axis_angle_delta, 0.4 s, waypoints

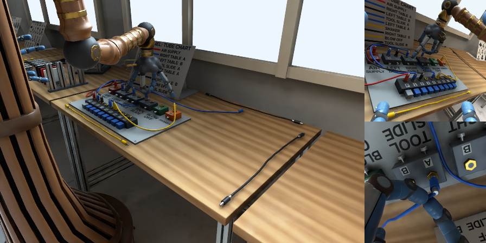R 494 -43 81, 1 0 -100, 90 44 1, 0, tips 0 -8 164, 127 0 172, 0 9 164, -120 0 175. L 123 297 244, 84 -55 2, -19 -26 95, 195, tips 0 110 179, 110 0 179, 0 -109 179, -109 0 179. Camera -220 -1006 505, 63 64 -44, 72 -70 0

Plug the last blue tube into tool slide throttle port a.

right position: -0.1 0.1 -0.7; rotation: -0.99 0.08 -0.12 0.1; thumb: 0.0 0.9 -0.6; index: 0.2 0.0 -0.1; middle: 0.0 -1.3 -1.0; ring: 0.3 0.0 0.1
left position: 0.0 0.0 0.0; thumb: 0.0 0.1 0.0; index: 0.0 0.0 0.0; middle: 0.0 0.0 0.0; ring: -0.1 0.0 0.0
